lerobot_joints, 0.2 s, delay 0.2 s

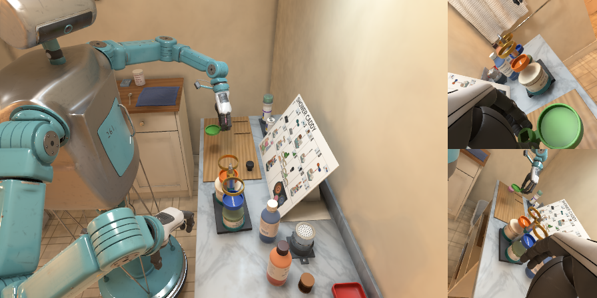R joints 1 57 29 119 95 -97 -38, 334 -380 252, 0 0 -100, 50 86 0, 85, tips 15 -3 124, 22 97 125, 4 97 125. L joints 78 52 -84 97 101 -54 -36, 472 181 169, -1 0 -100, -28 96 1, 18, tips 15 -28 124, 21 -61 126, 4 -62 125. Torso joints 398. Base. Camera 448 -691 787, 2 76 -65, 100 -5 -3
{"right_j1.pos": 0.8, "right_j2.pos": 57.0, "right_j3.pos": 29.1, "right_j4.pos": 118.7, "right_j5.pos": 95.1, "right_j6.pos": -97.5, "right_j7.pos": -37.5, "right_grip.pos": 89, "right_thumb_x.pos": 14.9, "right_thumb_y.pos": -3.4, "right_thumb_z.pos": 124.4, "right_index_x.pos": 21.5, "right_index_y.pos": 96.6, "right_index_z.pos": 125.4, "right_middle_x.pos": 3.7, "right_middle_y.pos": 97.0, "right_middle_z.pos": 125.3, "left_j1.pos": 78.1, "left_j2.pos": 52.0, "left_j3.pos": -83.9, "left_j4.pos": 97.2, "left_j5.pos": 101.0, "left_j6.pos": -54.0, "left_j7.pos": -36.2, "left_grip.pos": 19, "left_thumb_x.pos": 15.0, "left_thumb_y.pos": -28.5, "left_thumb_z.pos": 124.3, "left_index_x.pos": 20.7, "left_index_y.pos": -61.1, "left_index_z.pos": 125.6, "left_middle_x.pos": 4.0, "left_middle_y.pos": -61.7, "left_middle_z.pos": 124.6, "t1.pos": 397.9, "forward.pos": 0.0, "left.pos": 0.0, "turn_left.pos": 0.0}

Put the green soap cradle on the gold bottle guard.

{"right_j1.pos": 0.8, "right_j2.pos": 57.0, "right_j3.pos": 29.2, "right_j4.pos": 118.7, "right_j5.pos": 95.2, "right_j6.pos": -97.5, "right_j7.pos": -37.5, "right_grip.pos": 89, "right_thumb_x.pos": 14.8, "right_thumb_y.pos": -3.4, "right_thumb_z.pos": 124.3, "right_index_x.pos": 21.5, "right_index_y.pos": 96.8, "right_index_z.pos": 125.4, "right_middle_x.pos": 3.8, "right_middle_y.pos": 97.2, "right_middle_z.pos": 125.3, "left_j1.pos": 85.4, "left_j2.pos": 41.6, "left_j3.pos": -84.6, "left_j4.pos": 99.2, "left_j5.pos": 96.5, "left_j6.pos": -56.0, "left_j7.pos": -20.0, "left_grip.pos": 3, "left_thumb_x.pos": 16.2, "left_thumb_y.pos": -40.5, "left_thumb_z.pos": 121.0, "left_index_x.pos": 20.6, "left_index_y.pos": -53.0, "left_index_z.pos": 123.1, "left_middle_x.pos": 4.1, "left_middle_y.pos": -59.6, "left_middle_z.pos": 124.1, "t1.pos": 397.4, "forward.pos": 0.0, "left.pos": 0.1, "turn_left.pos": 0.0}
